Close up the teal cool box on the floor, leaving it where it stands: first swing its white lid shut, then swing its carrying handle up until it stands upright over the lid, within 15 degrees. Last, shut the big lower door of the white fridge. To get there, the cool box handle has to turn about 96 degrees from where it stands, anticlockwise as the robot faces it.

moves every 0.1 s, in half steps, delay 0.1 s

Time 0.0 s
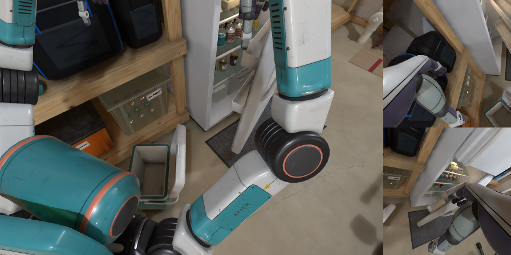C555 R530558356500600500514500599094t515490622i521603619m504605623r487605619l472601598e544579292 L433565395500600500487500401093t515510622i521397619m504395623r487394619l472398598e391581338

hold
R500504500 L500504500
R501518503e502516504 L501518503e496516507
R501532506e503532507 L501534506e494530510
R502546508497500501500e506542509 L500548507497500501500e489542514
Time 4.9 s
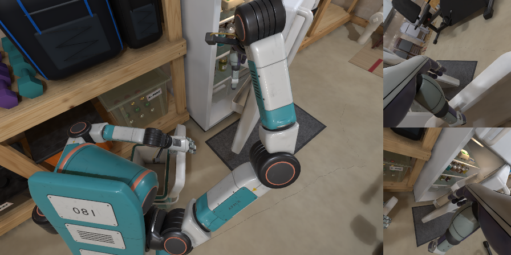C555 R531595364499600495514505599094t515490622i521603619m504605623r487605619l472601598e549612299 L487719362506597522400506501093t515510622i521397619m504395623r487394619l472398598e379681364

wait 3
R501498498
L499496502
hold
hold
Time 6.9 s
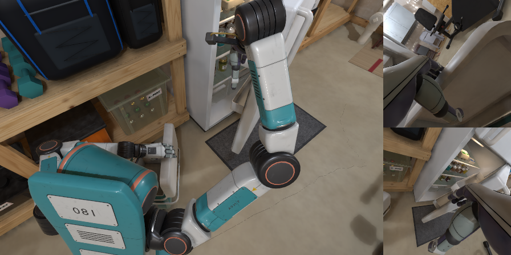C555 R531595364499600495514505599094t515490622i521603619m504605623r487605619l472601598e549612299 L459732362528592528405530499083t515499622i521397619m504405623r488405620l472405602e341692345

L393516498503492472500t500492501i500505502m500501500r500501500l499500500
L396524497503492472500t501481499i499513504m500503500r500502500l500499500
L401538498503492472500t502468494i499521504m500507499r500504500l500499500
L407550499501492472500t500509500i500499500m500501500r500499500l500496499
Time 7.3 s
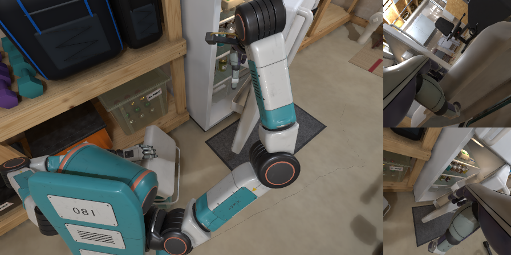C555 R531595364499600495514505599094t515490622i521603619m504605623r487605619l472601598e549612299 L437735362546583533413550495064t515487622i521403621m504412623r488408620l472408603e319687322

L414560499500492474500i501495499r500502500l500499500
L421570499500490474500i501497499r500504500l500503501
L430578499499490471500t499507499i500504501r500504500
L437582499497492470500i500503501
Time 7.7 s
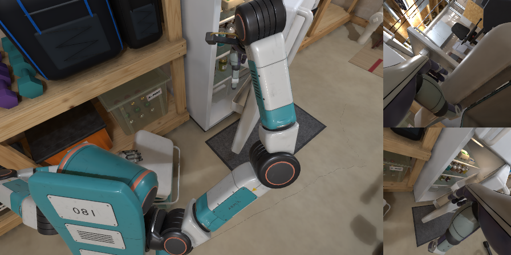C555 R531595364499600495514505599094t515490622i521603619m504605623r487605619l472601598e549612299 L418748362560571537426567490070t516495623i521406622m504414623r488411620l472408603e313685311

L449582499495492474500i500505501
L462580498496492476500t500496500i500505501m500501500r500501500l501501501
L472570499496494479500i500503500m500499500e531556514
L479558499496494483500t500498500i500499500m500498500r500498500l500499500
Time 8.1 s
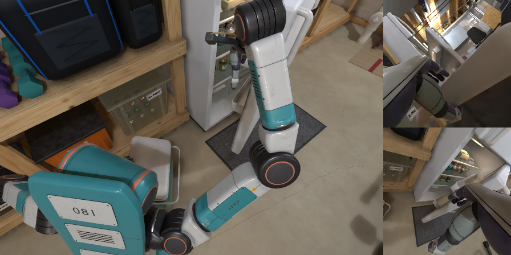C555 R531595364499600495514505599094t515490622i521603619m504605623r487605619l472601598e549612299 L407766362571558539443580484068t515496622i521413623m504414623r488413620l472411604e318697311

L484544500497496489500i500497500m500497500r500497500
L482534498498498492500
L477522500
L471512501t499500500i500498500m500498500r500498500l500498499
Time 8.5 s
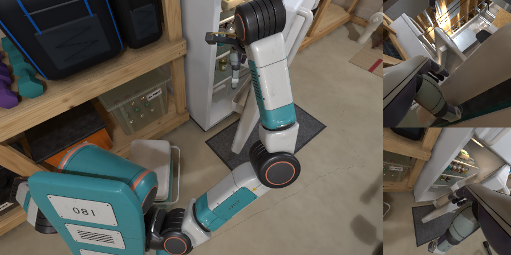C555 R531595364499600495514505599094t515490622i521603619m504605623r487605619l472601598e549612299 L403777362576551540452586481069t515495622i521411623m504411623r488411620l472410604e323706313

L472516499t499504500i500495499m500494500r500495500l500496498
L472524499t499509499i500492498m500491500r500492500l500494497
L462516500t499509499r500493500
L446502500t500504500
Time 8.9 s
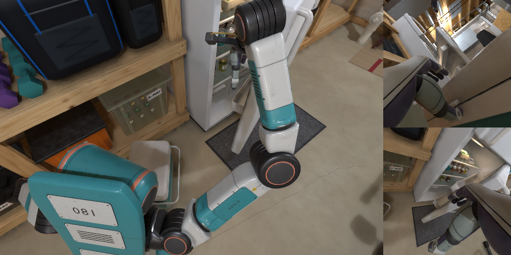C555 R531595364499600495514505599094t515490622i521603619m504605623r487605619l472601598e549612299 L396782362576551540452586481079t515500622i521406622m504405623r488406620l472406602e325708313

L434480500499500506500
L437456504500500512500t500497501i500502501m500502500r500501500l500501500
L477436519499500521500t500496501m500501500r500502500
R501500498 L522430532498502529500t501485501i500507501m500504500
